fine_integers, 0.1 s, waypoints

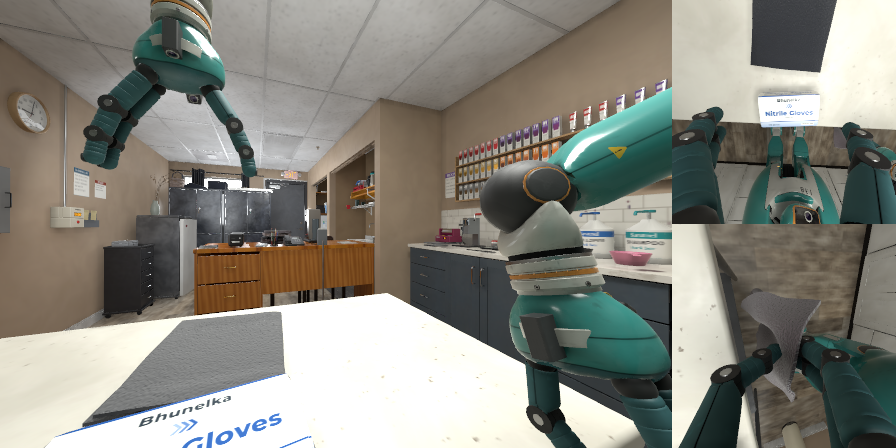R 272 -278 907, -28 -1 -96, -96 -1 28, 0, tips 0 -10 146, 12 5 147, -12 10 148. L 504 53 1184, 0 0 -100, 0 -100 0, 126, tips 0 75 145, 12 -74 147, -12 -74 147. Head -20 0. Camera 193 -30 1106, 94 -33 0, -33 -94 0
27157,-27814,90749,20736,-20552,-2931,42,0,-1002,14615,1151,531,14738,-1152,968,14778,50410,5330,118362,-31384,17,-49,12610,0,7514,14544,1151,-7403,14656,-1151,-7404,14655,-3410,-42

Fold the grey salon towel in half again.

27063,-27802,90948,20789,-20617,-2834,0,0,587,13878,1151,-700,14158,-1151,-308,14158,50399,5274,118337,-31418,15,5,12610,0,7514,14544,1152,-7403,14656,-1151,-7404,14656,-3410,-42
